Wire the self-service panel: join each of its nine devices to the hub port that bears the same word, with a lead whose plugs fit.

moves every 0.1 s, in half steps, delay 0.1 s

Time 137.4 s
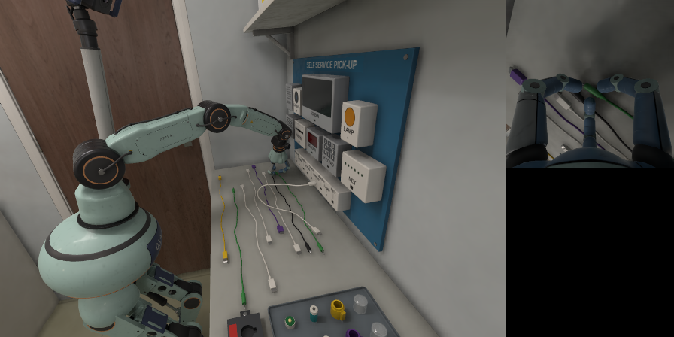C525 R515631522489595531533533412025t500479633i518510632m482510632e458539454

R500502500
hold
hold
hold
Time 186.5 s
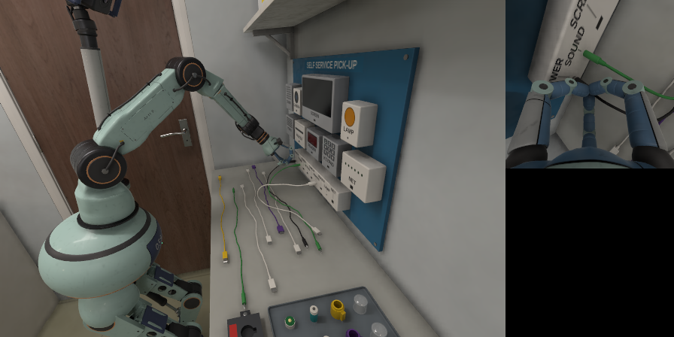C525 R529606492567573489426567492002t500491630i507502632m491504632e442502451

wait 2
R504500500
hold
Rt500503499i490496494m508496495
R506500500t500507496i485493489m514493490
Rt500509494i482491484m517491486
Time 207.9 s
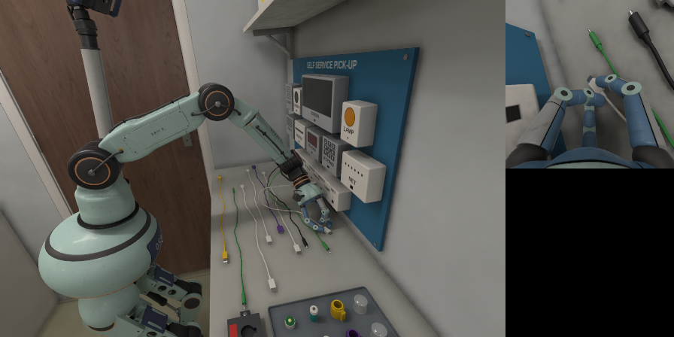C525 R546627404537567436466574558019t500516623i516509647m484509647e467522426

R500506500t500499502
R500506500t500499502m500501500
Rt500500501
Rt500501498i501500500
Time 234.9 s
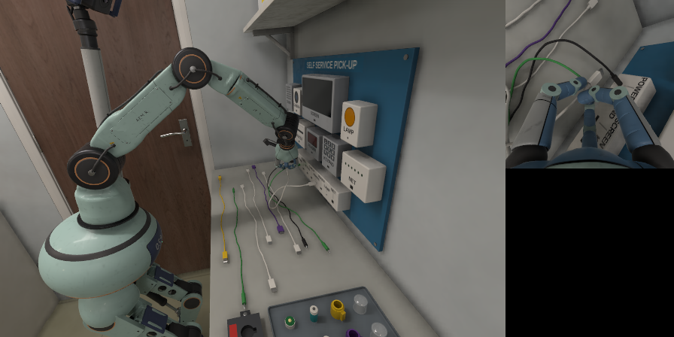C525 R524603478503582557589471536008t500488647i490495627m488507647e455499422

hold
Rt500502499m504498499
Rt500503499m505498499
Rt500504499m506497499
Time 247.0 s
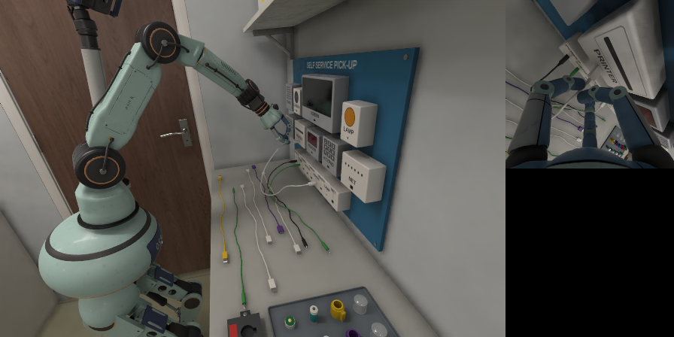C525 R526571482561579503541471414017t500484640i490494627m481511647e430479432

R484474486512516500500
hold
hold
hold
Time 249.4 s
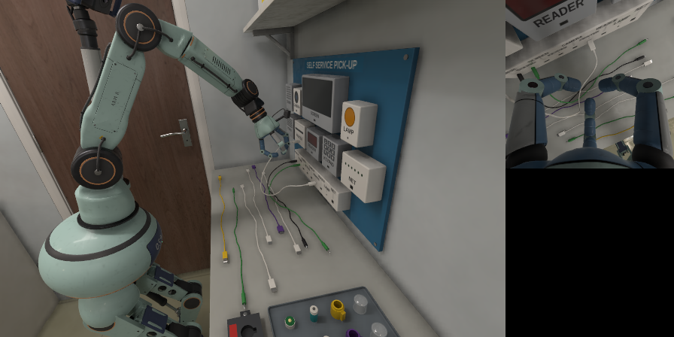C525 R517578445546587484429525434029t500477633i520511632m480512633e426473420

R500516456508534502500
R500516456508534500500
R500514458508534498500
R500514456508536498500
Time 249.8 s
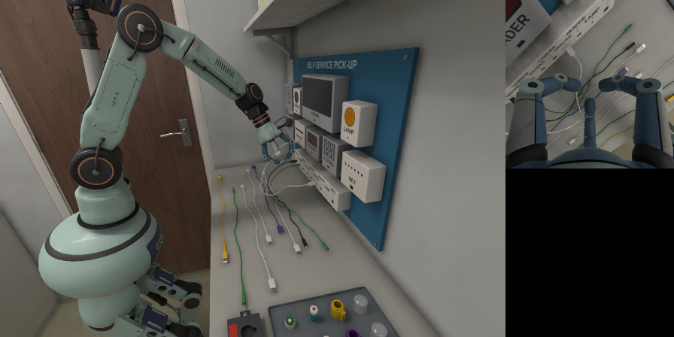C525 R517581435541589479414529457029t500477633i520511632m480512633e429474419

R498514458508534500500
R496516456508534500500
R496516458508536498500
R496514462508534498500
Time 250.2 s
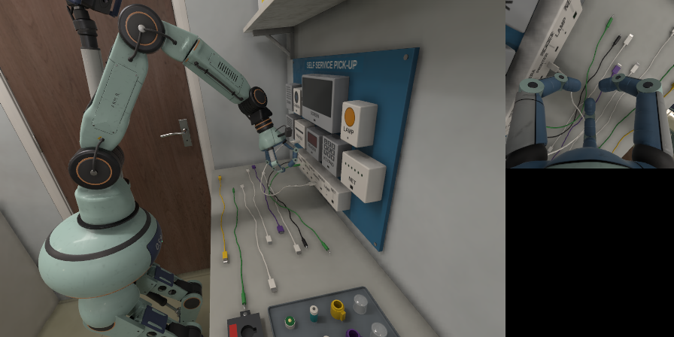C525 R517585425535590474407532483029t500477633i520511632m480512633e431475417

R496514464508534498500
R496516464508536496500
R498516468508534496500
R500516468508534496500
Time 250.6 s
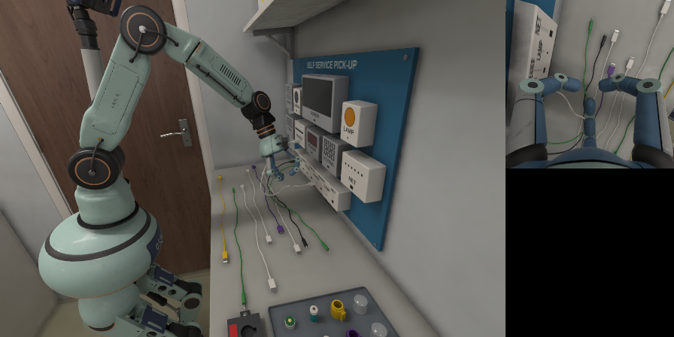C525 R516588418530591472407534511029t500477633i520511632m480512633e433476415

R504518470506536496500
R506522470506536496500
R508526472506534496500
R510526472506534496500
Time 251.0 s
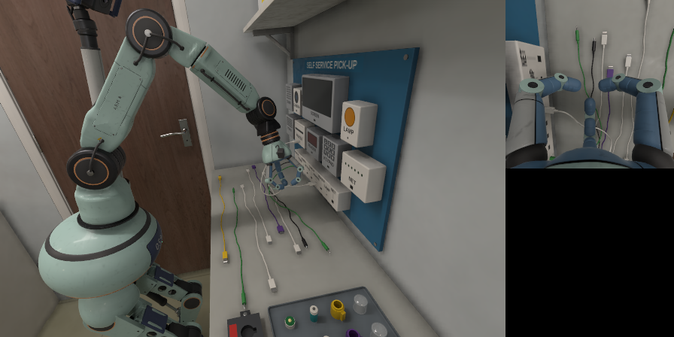C525 R517593411525592469414535537029t500477633i520511632m480512633e437479414

R512528472506534496500
R512530472506534496500
R514534472506536496500
R514536474504534496500
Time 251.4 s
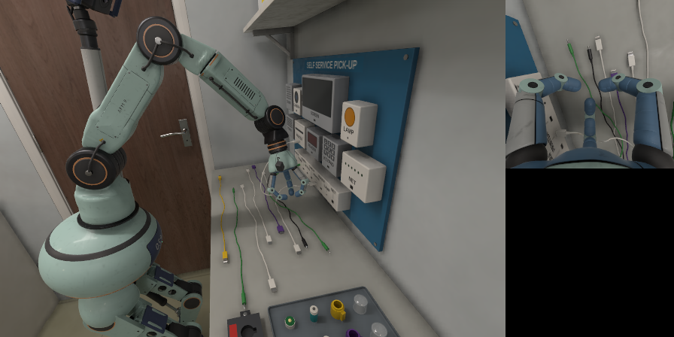C525 R519600405519593468428535560029t500477633i520511632m480512633e444484413

R516540472504536494500
R516542472504536494500
R514544474504534494500
R514544478504534494500
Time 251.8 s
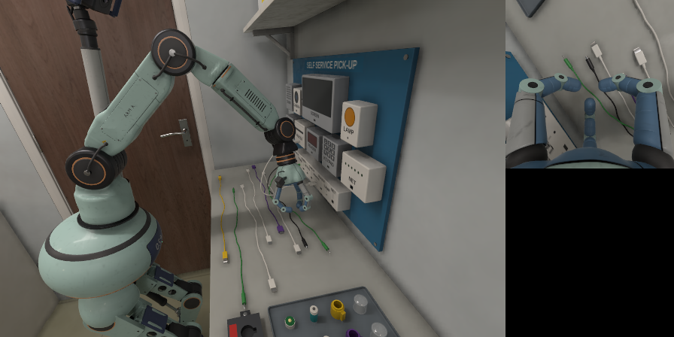C525 R523609399513593467449535578029t500477633i520511632m480512633e451491411

R512548482504536494500
R510550482504536496500
R508554482504534496500
R508556486504534496500
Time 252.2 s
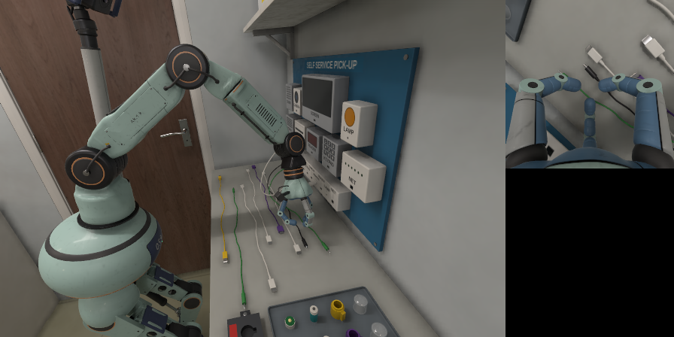C525 R525620394507594467473534590029t500477633i520511632m480512633e459500410

R506548492502528496500
R504536494500520496500
R502520496500510498500
hold
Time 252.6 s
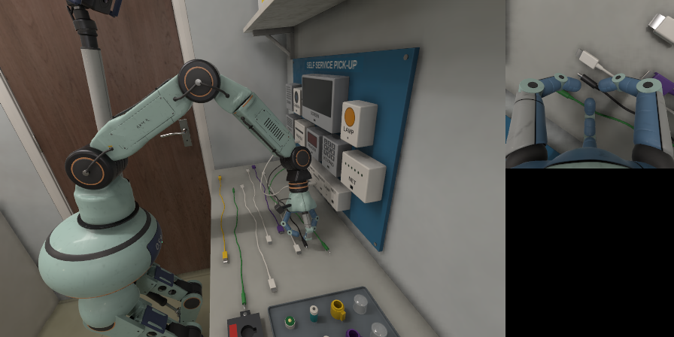C525 R526628393504594467489534594029t500477633i520511632m480512633e463507409

hold
hold
R500504502
R500510502
R500514500
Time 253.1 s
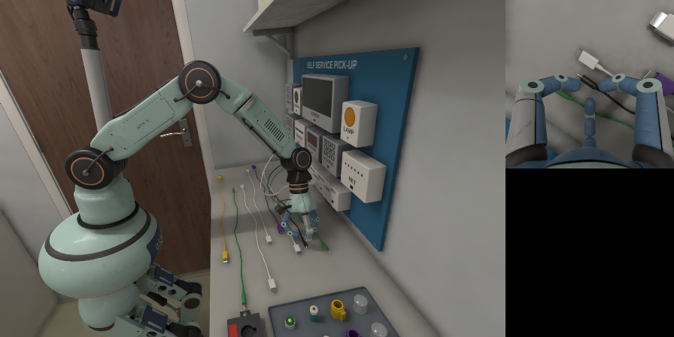C525 R526629393504594467489534594029t500477633i520511632m480512633e463507409

R500514500
R500510500500502500500
R500508500
hold
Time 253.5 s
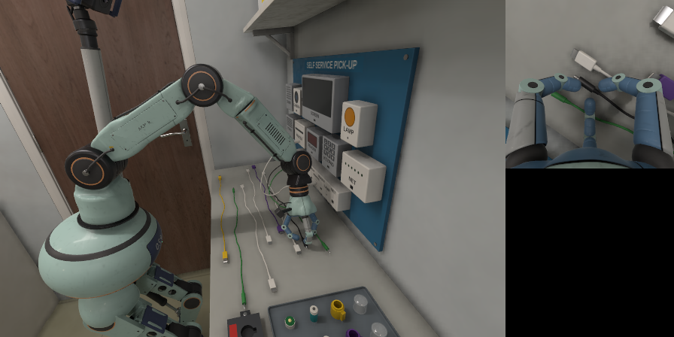C525 R526632393503594467489534594029t500477633i520511632m480512633e464510409

hold
hold
R498504500t500503500i498499501m502498500
Rt500506500i496498500m504497500
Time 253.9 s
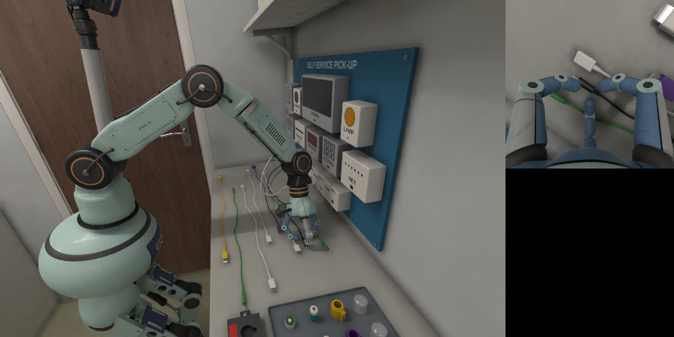C525 R526632393503594467489534594029t500477633i520511632m480512633e464510409

R498506500t500505500i496498500m504497500
R498508500t500504500i495497500m505497500
R496510500i496497500m505498500
R496510500502500500500t500502501i496497500m505498500
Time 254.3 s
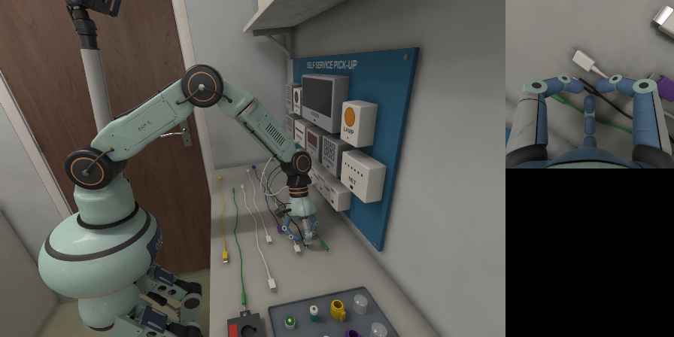C525 R526632393504594466489534594018t500482631i515509633m485508633e464510409

Rt500497502i496497500m505497500
Ri496498500m505497500
Ri495498500m500500499
Ri495498500
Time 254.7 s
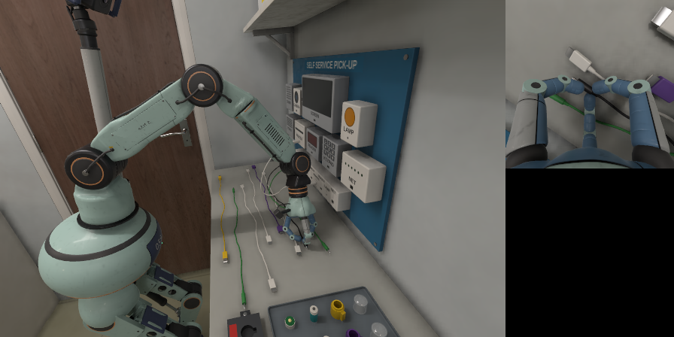C525 R525632393504594467489533594012t500481631i511506633m489506634e464509409

Rt500500501i498499498m504498497
Rt500501501i497499497m506497497
hold
R500508498
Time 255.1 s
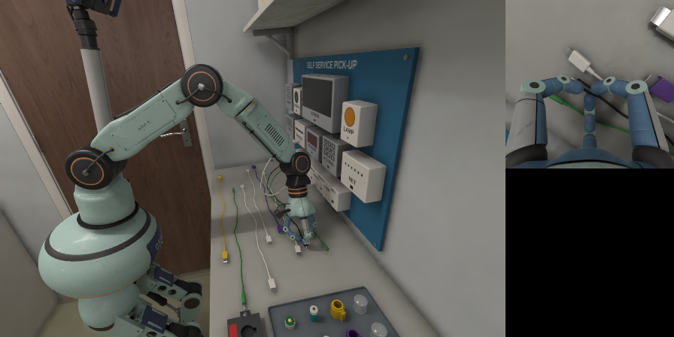C525 R525632393504594467489533594012t500481630i510505633m489506633e464509409

hold
hold
R500506498t500503500i494497496m507496496
R500502498m508495495
R500498498
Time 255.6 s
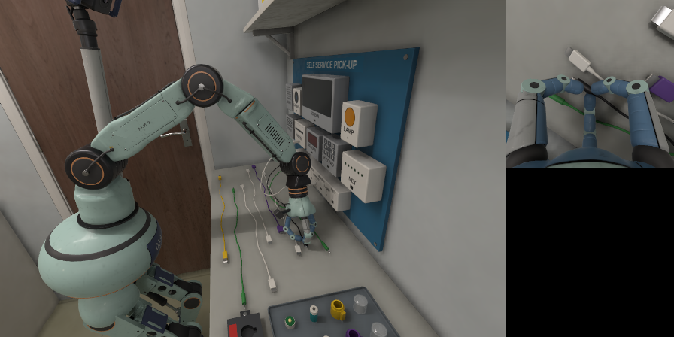C525 R525632393504594467489533594011t500482630i510505633m490506633e464509409

R500494498498500500500t500502500i493497495m508496495
R500490500492500500500t500501501i494498497
R500486502486500498500i495499497m505498497
R500484504478500496500
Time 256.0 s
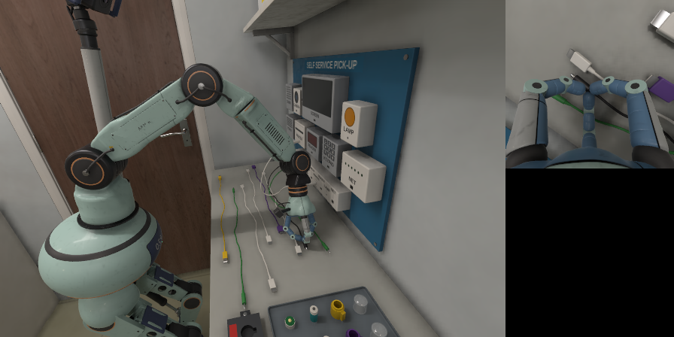C525 R525631393504593463489537592007t500484630i510503632m492503632e464509411

R500482504470500496500t500501500i494499497m506498497
R500484502466500498500
R500486502470500498500t500502500i493498497m507498497
R500492502482500498500t500501500
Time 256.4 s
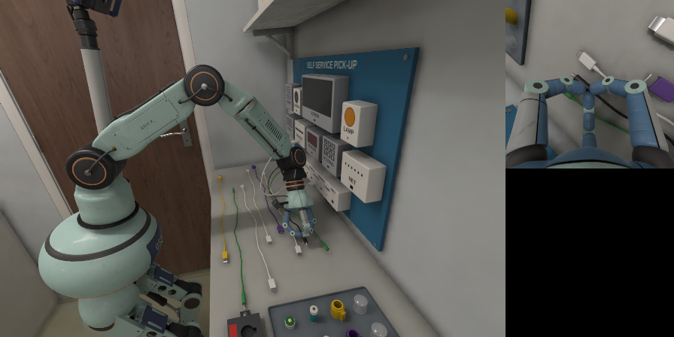C525 R525627393506583444491556582006t500485630i509503632m492503633e464511418

hold
R500500500498500500500t500501500
Rt500500501i495500497m505499497
R498500500
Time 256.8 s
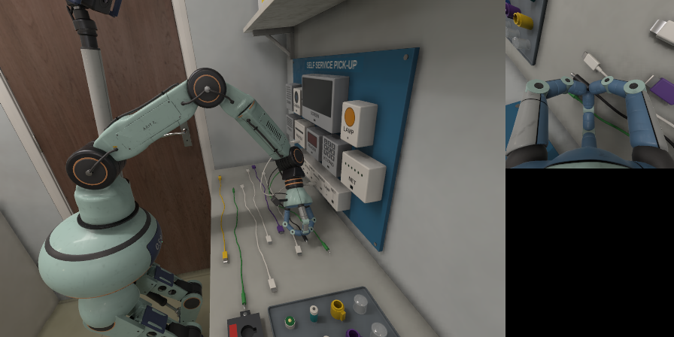C525 R525626393507580440491560579005t500486630i509502633m492502633e464512418

R482492502500494504500i494499497m506499497
R466482506500488510500t500501500i493499496m507498496
R450472516500480514500
R440468531500474518500m508498496
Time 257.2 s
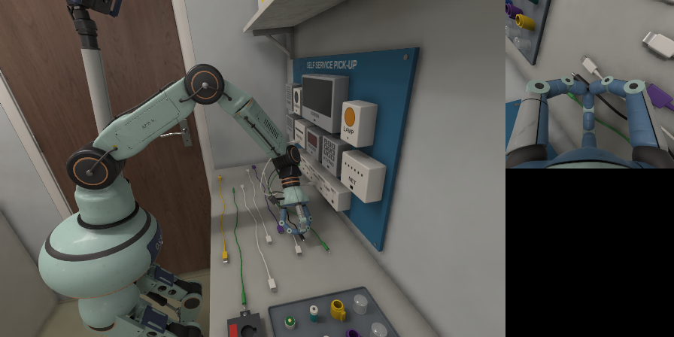C525 R522624394507580440485560578005t500486631i509503633m492502633e462508419

R442470541502472518500i492498496
R448474548502470516500t500502499i491498495m509497494
R451476556502468514500m509497494
R455478562502470512500
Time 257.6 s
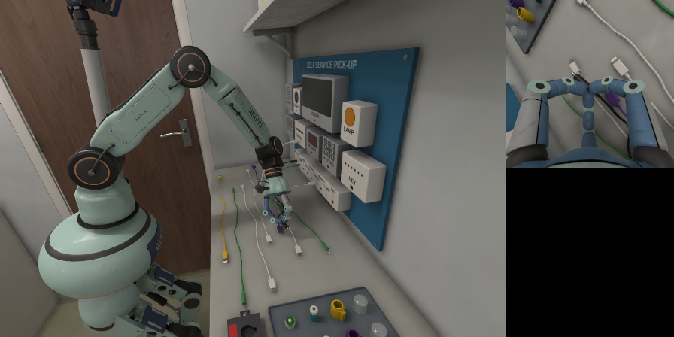C525 R508617403511581443459556572004t500487631i509502634m492502634e451495423

R457480568502468512500t500501500i492498495m508498495
R459484570502468512500
R459486574504468510500
R461488574504468508500i491498495m509498494
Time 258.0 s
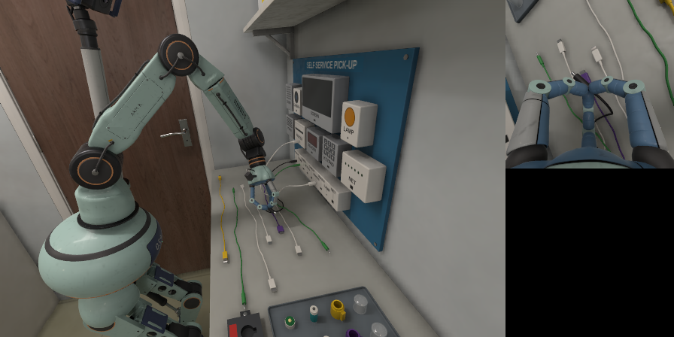C525 R498613419518583447438551559003t500488630i509502634m492502634e443488429

R463488574504468508500i492498496m508498495
R465488574502468508500
R469492574502468508500i491498494m509498494
R475496578504466508500i492499495m509498495
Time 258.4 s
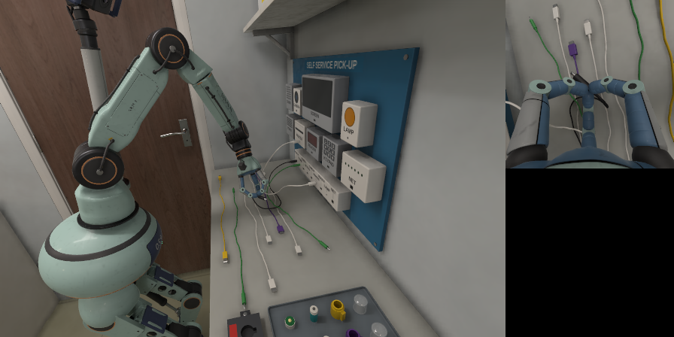C525 R489610436526585454422546542003t500488630i509502634m492502634e436484434

R481496582506468506500
R485494588506468504500t500501500i491498494m509498494
R487492592506468500500i492498495
R489490592506470500500i491498494
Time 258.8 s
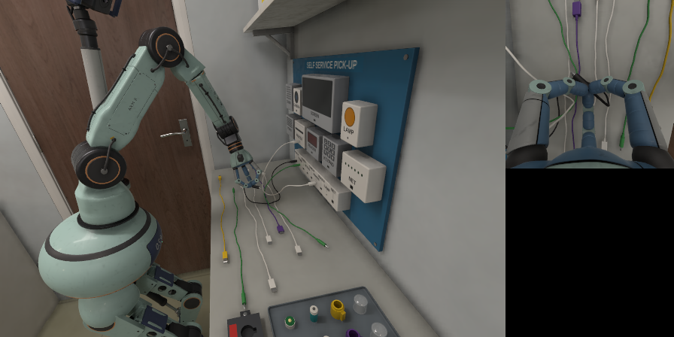C525 R485609455533587464412542522003t500489630i509502634m492501634e431483440

R491486592508472498500i492499495m509498495
R493484584508474498500i491498495
R496490552506484498500
R500498516502494500500
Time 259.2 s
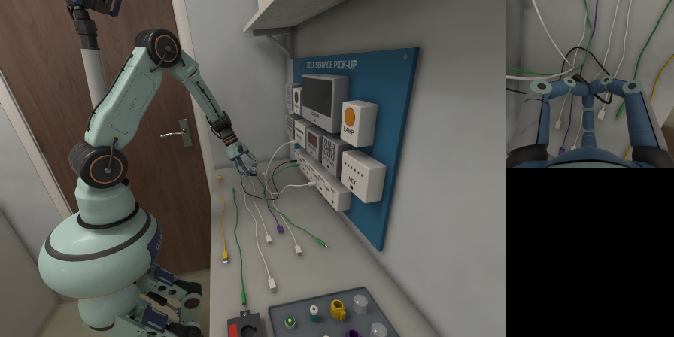C525 R483606474540588476410543506002t500489630i509502634m492501634e427483443

hold
hold
R502494516504496500500
R504486538506490498500
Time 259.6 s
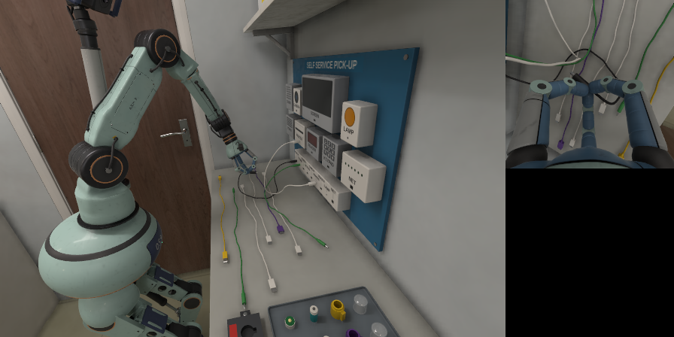C525 R483606475540589477410542505002t500489630i509501634m492501634e427483443

R507478560506484498500
R509472574508480498500
R515466580510478496500
R523464574510482494500
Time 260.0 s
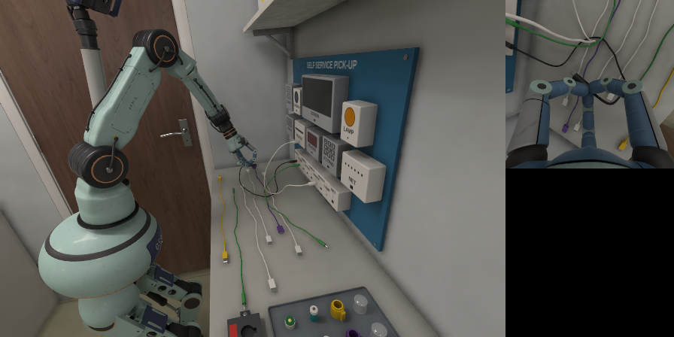C525 R484601487543589486410544497002t500489630i509501634m492501634e425483445

R535462568510484492500
R547458564512486492500
R555458553512490492500t500501500m510498494
R562460547512492490500m509498494
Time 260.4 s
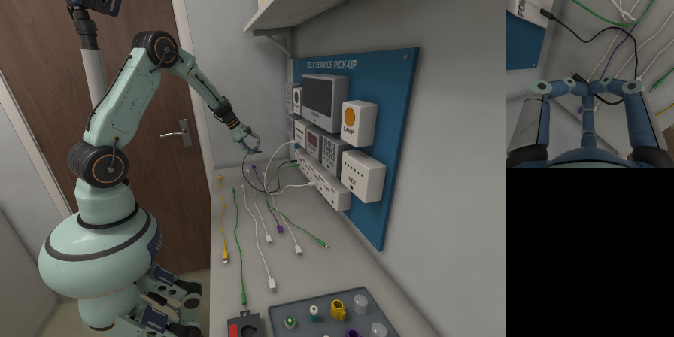C525 R493592505549587500414549489002t500489630i509501634m492501634e426484447

R566464541510492490500i490498494m510498494
R568466533508492490500t500501500m511497493
R576466527506494490500i489497493
R576472521504496492500t500502499
